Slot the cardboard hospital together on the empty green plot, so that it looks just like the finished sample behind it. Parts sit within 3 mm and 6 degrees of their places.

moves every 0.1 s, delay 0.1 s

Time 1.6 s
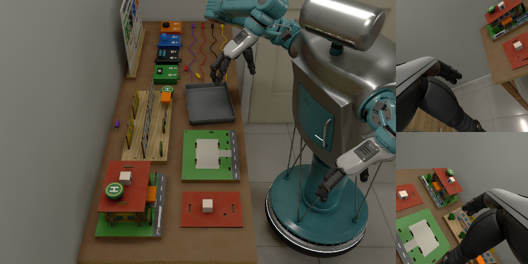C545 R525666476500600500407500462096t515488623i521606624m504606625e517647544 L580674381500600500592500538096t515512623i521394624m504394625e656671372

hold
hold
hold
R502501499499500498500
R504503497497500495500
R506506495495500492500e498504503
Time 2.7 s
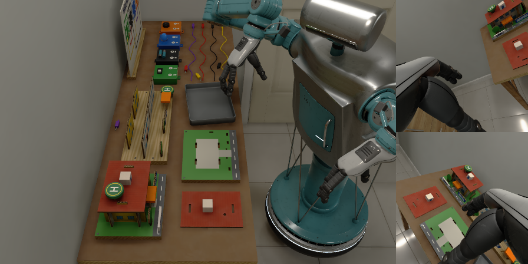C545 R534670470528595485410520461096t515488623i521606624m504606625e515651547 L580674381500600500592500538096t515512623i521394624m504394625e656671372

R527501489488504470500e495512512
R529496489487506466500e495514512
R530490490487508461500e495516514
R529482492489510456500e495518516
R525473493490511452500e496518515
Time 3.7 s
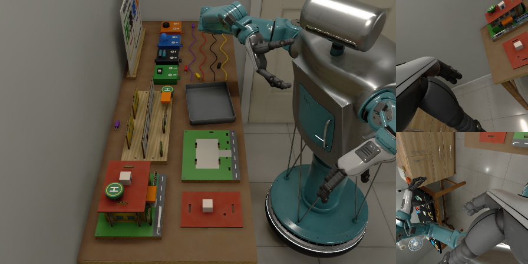C545 R556642460572469438506592460096t515488623i521606624m504606625e511668562 L580674381500600500592500538096t515512623i521394624m504394625e656671372

R451459503501514432500e502520521
R438468505501514431500e503520521
R427479508501514431500e504519519
R420493512500513431500e505517519
R417506516499513431500
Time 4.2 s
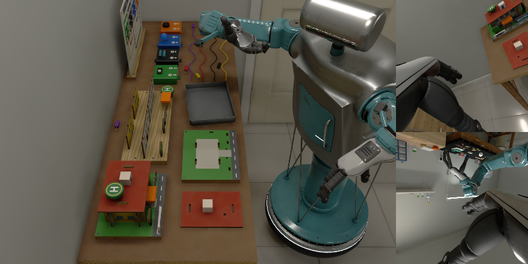C545 R521623462479434428581530449096t515488623i521606624m504606625e512677573 L580674381500600500592500538096t515512623i521394624m504394625e656671372

R419520520498514433500
R424530524496515436500
R431539528495517439500e507506516
R440545532494518443500e507502515
R450548535493519447500e506501513
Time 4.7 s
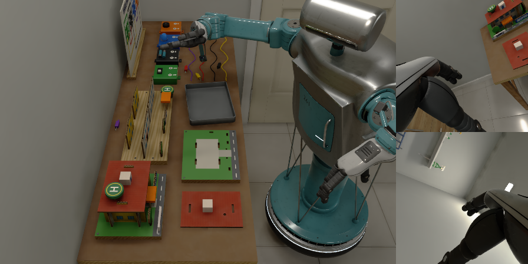C545 R478640475416501446543440432096t515488623i521606624m504606625e515683582 L580674381500600500592500538096t515512623i521394624m504394625e656671372

R460549537493521450500e505501511
R470547539494522455500e504499509
R480544539495522459500e504497508
R487541539495523463500e503496506
R494536538496523468500e503495506
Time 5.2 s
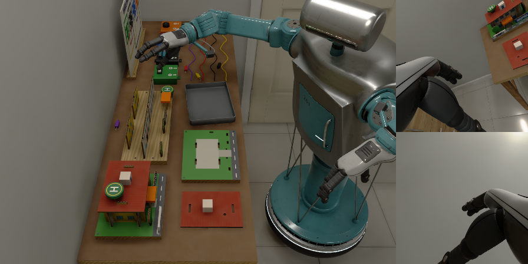C545 R461668496430567473457432441096t515488623i521606624m504606625e518683589 L580674381500600500592500538096t515512623i521394624m504394625e656671372

R500532537497522471500
R504527535498522474500
R507523533499521477500
R510520531500519480500
R511517528501517483500
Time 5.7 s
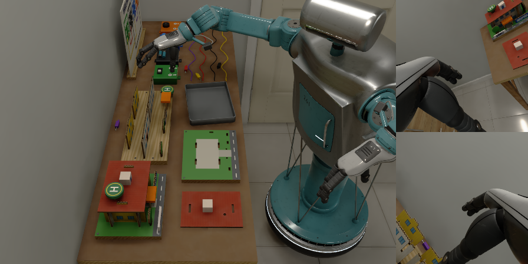C545 R464685516464593491412463472096t515488623i521606624m504606625e519682592 L580674381500600500592500538096t515512623i521394624m504394625e656671372

R511513524501515485500
R511510521501513487500
R510508518501511489500
R509506515502509492500
R507504511502507494500
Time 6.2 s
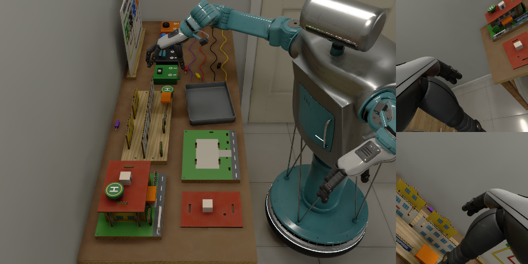C545 R470691528486599498401486495096t515488623i521606624m504606625e520681593 L580674381500600500592500538096t515512623i521394624m504394625e656671372

R505503507501505496500
R503502504500503498500
R501501502500501499500
hold
hold
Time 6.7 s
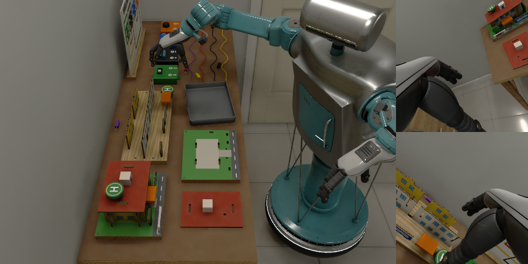C545 R473693531491600500400491501096t515488623i521606624m504606625e521680594 L580674381500600500592500538096t515512623i521394624m504394625e656671372

R493508500t500503501i500497501m500497500e501500501
R485518500t500508501i500492501m500491500e501504501
R477528501t500511501i500489501m500488500e500509499
R471535500t500512500i500488500m500488500e500513499
R469537500t500511500i500489500m500488500
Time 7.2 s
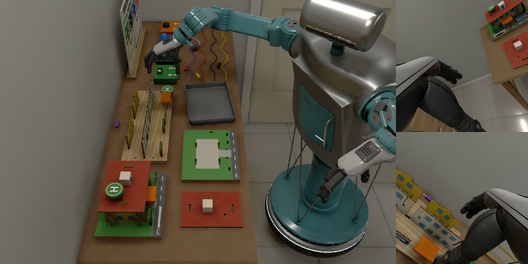C545 R465701531492600500400492501084t515497624i521596626m504596625e521682594 L580674381500600500592500538096t515512623i521394624m504394625e656671372

R470535501t500512500i500489500m500488500
R476529501t500514500i500488500m500488500
R484520500t500513500i500489500m500488500
R492509500t500511500i500488500m500488500
R498503500t500509500i500488500m500488500
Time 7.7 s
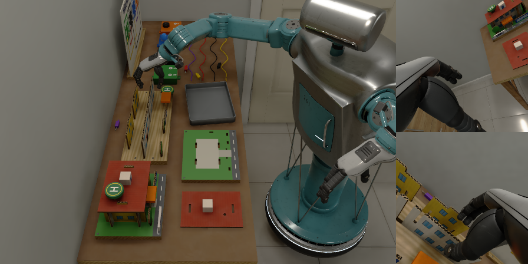C545 R453716532492600500400492501047t515516624i521578626m504578625e520688591 L580674381500600500592500538096t515512623i521394624m504394625e656671372

Rt500509500i500492500m500490500
R500500500t500508500i500494500m500495500
Rt500503500i500496500m500497500
Rt500499500i500498500m500499500
Rt500504499i500496499m500497499
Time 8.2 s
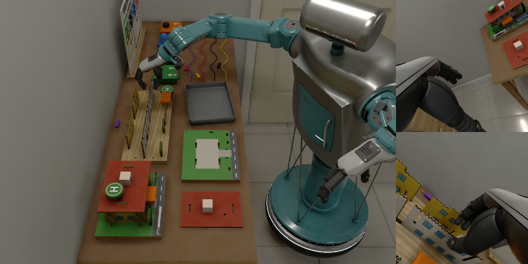C545 R453717532491600500400491501025t515526625i521566626m504566625e520689591 L580674381500600500592500538096t515512623i521394624m504394625e656671372

Rt500502500i500499500m500499500
R499499501t500503499i500498499
Rt500500501i500501500
R500500500
hold
R500505500
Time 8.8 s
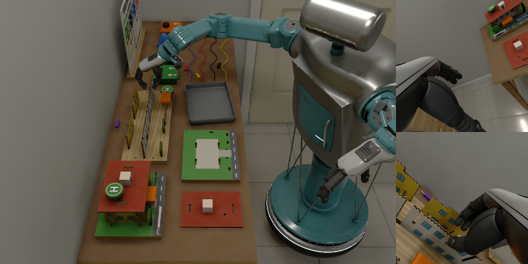C545 R452716532491600500400491501022t515528625i521564625m504565625e520689591 L580674381500600500592500538096t515512623i521394624m504394625e656671372

R500513500t500500499
R500519500
R500520500
R500515500
R500508500
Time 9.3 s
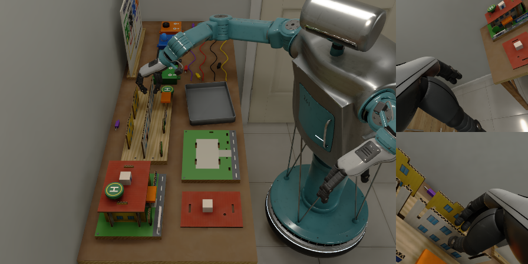C545 R452723532491600500400491501022t515528624i521565625m504565625e521691592 L580674381500600500592500538096t515512623i521394624m504394625e656671372

hold
hold
Rt500502500i500498500m500497500
Rt500504500i500496500m500495500
Rm500495500
Rt500504500i500496500m500495500
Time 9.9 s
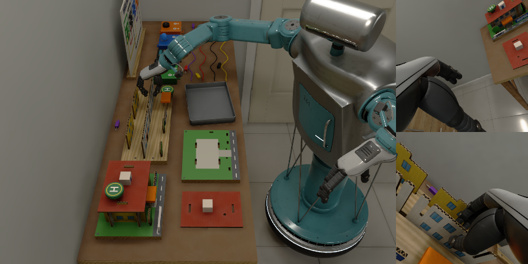C545 R452725532491600500400491501017t515530624i521562625m504562625e521692592 L580674381500600500592500538096t515512623i521394624m504394625e656671372

Rt500503500i500496500m500495500
Rt500503500i500496500m500495500
Rt500503500i500496500m500495500
Rt500503500i500495500m500494500
Rt500504500i500495500
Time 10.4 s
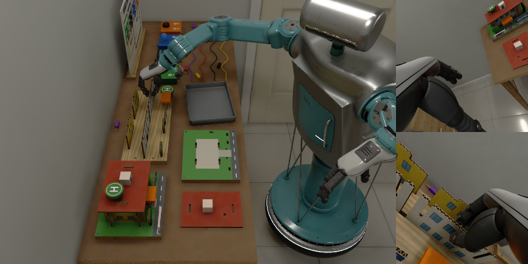C545 R452725532491600500400491501006t516535624i521556625m504555626e521692592 L580674381500600500592500538096t515512623i521394624m504394625e656671372

Rt500499500i500495500m500499499
Rt500503499i500499499m500498498
Rt501510497i500496498m500496498
Rt501516495i499493497m500494498
Rt501516495i499492497
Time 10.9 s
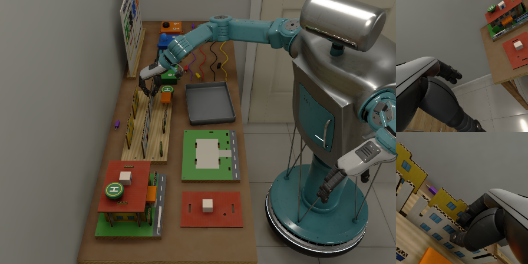C545 R452725532491600500400491501002t516536624i521553625m504553626e521692592 L580674381500600500592500538096t515512623i521394624m504394625e656671372

Ri499491496m501493497
hold
Rt501515495
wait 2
R500490500
R500478500
R501467499
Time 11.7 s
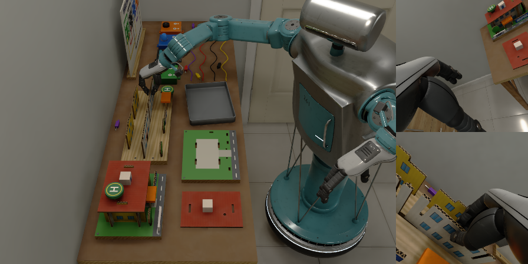C545 R452722532491600500400491501001t515537624i521552625m505553626e521692592 L580674381500600500592500538096t515512623i521394624m504394625e656671372

R502462497e494483494
R506461491
R512465482
R519477471
R525489464
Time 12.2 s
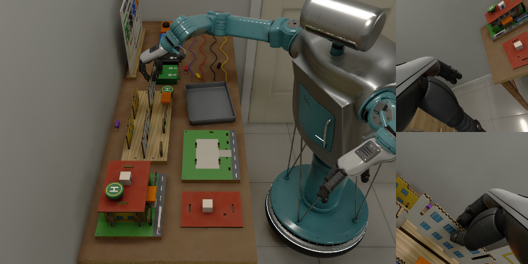C545 R456703526491600500400491501001t515537624i521553625m505552626e518684588 L580674381500600500592500538096t515512623i521394624m504394625e656671372

R528498460
R528502458
R528505458e490499469
R528505458e491497468
R529505459e493489468
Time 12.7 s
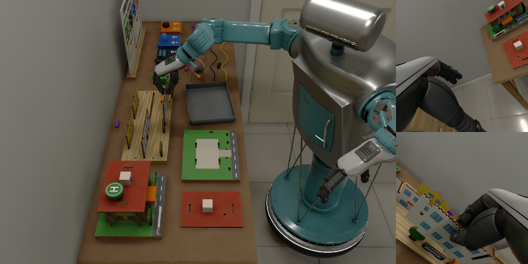C545 R471703504491600500400491501001t515537624i521553625m505552626e512684573 L580674381500600500592500538096t515512623i521394624m504394625e656671372

R529504459e494480469
R529504458e496475467
R528506458e498474465
R528507460e501473464
R526510463e503477466
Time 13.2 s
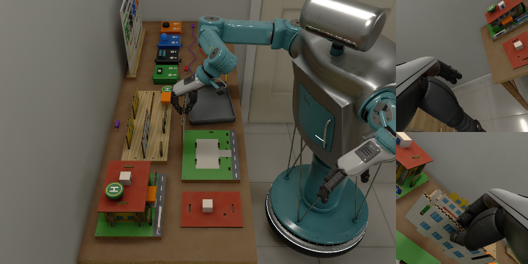C545 R487706482491600500400491501001t515537624i521553625m505552626e509674556 L580674381500600500592500538096t515512623i521394624m504394625e656671372

R521519470e503492471
R515528478500500500500e502507477
R508528488t502516494i499492497
R503521495
R500511499
